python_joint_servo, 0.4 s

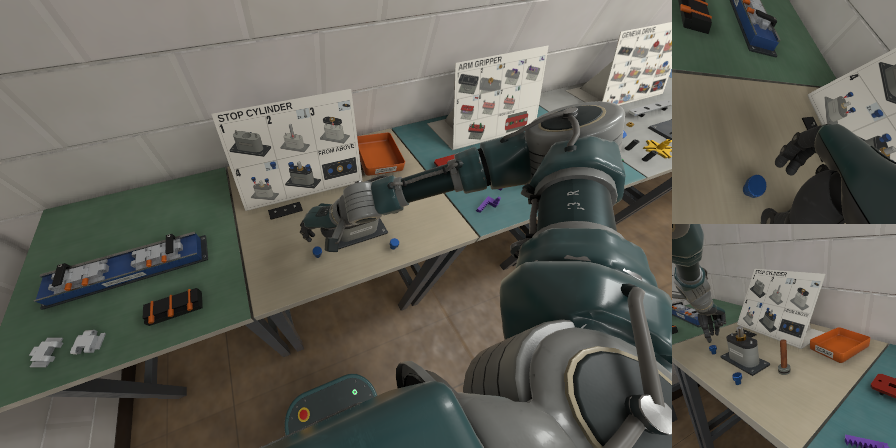R joints 88 53 -123 114 45 -29 43, 474 -112 80, -1 -1 -100, 73 68 -2, 44, tips 15 17 124, 24 76 125, 6 76 125, -10 40 66, -22 39 59. Torso joints 812. Base. Head -20 55. Camera 120 -30 672, 54 -19 -82, -34 -94 0
arm.servo_j([1.539, 0.931, -2.140, 1.987, 0.788, -0.503, 0.757])
arm.gripper.move(0.044)
arm.move_thumb(0.015, 0.017, 0.124)
arm.move_index(0.024, 0.076, 0.125)
arm.move_middle(0.006, 0.076, 0.125)
arm.move_ring(-0.010, 0.040, 0.066)
arm.move_little(-0.022, 0.039, 0.059)
torso.move(0.812)
base.move(0.000, 0.000, 0.000)
head.move(-0.350, 0.958)

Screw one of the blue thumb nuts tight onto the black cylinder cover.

arm.servo_j([1.622, 0.833, -2.300, 1.879, 1.161, -0.274, 0.265])
arm.move_little(-0.021, 0.039, 0.059)
torso.move(0.811)
